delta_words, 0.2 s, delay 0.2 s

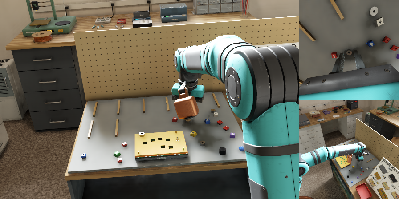R 106 631 995, 0 100 0, 95 0 -31, 30. Base. Camera 1412, -3 49 87, 100 6 0

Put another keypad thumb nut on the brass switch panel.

R down 10 near 1 open 1 B500500500
